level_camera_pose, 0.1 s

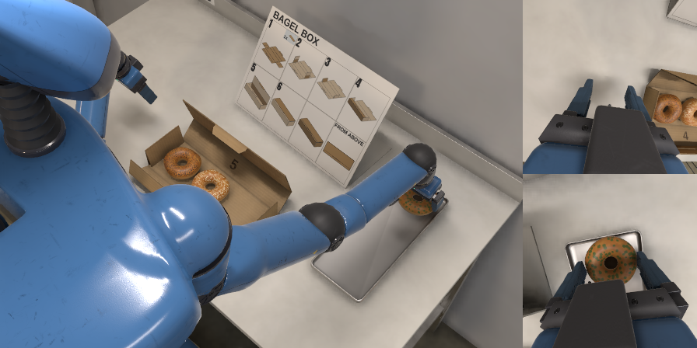R 399 1315 897, 23 94 25, 74 0 -68, 94. L -313 1248 1180, 30 92 23, 72 -6 -69, 60. Base. Camera 1356, 0 81 59, 100 0 0
R600829474523594525574500432094 L422812545530592523572494431060 B500500500

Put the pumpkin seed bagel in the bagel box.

R600830474
